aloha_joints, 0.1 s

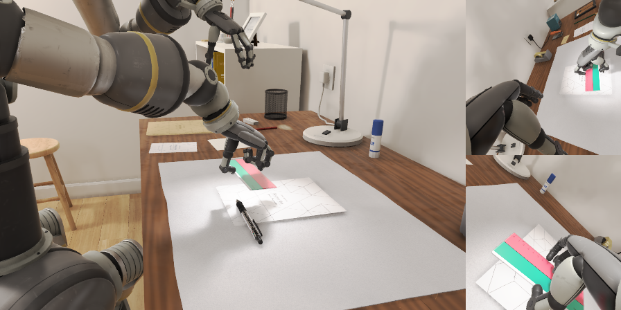R joints 71 -4 -99 75 -146 48 -131, 491 239 54, -3 2 -100, 65 76 0, 28, tips 13 13 91, 13 69 91, 5 38 54, -8 35 49, -18 34 44. L joints -22 34 50 143 57 -86 4, 349 392 238, 0 0 -100, -100 0 0, 81, tips 13 10 103, 18 -89 104, 3 -89 105, -11 -90 102, -24 -88 86. Torso joints 233. Camera 826 -351 320, -50 81 -32, 85 53 0
[-0.380, 0.600, 0.867, 2.499, 0.999, -1.493, 0.076, 1.00, 0.013, 0.010, 0.103, 0.018, -0.089, 0.104, 0.003, -0.089, 0.105, -0.011, -0.090, 0.102, -0.024, -0.088, 0.086, 1.243, -0.075, -1.726, 1.316, -2.543, 0.840, -2.282, 0.34, 0.013, 0.013, 0.091, 0.013, 0.069, 0.091, 0.005, 0.038, 0.054, -0.008, 0.035, 0.049, -0.018, 0.034, 0.044, 0.233]

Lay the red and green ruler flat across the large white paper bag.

[-0.380, 0.600, 0.866, 2.498, 0.998, -1.492, 0.075, 1.00, 0.013, 0.010, 0.103, 0.018, -0.089, 0.104, 0.003, -0.089, 0.105, -0.011, -0.090, 0.102, -0.024, -0.088, 0.086, 1.191, -0.184, -1.657, 1.069, -2.524, 0.783, -2.390, 0.15, 0.013, 0.017, 0.090, 0.013, 0.063, 0.090, 0.005, 0.038, 0.054, -0.008, 0.035, 0.048, -0.018, 0.034, 0.044, 0.233]
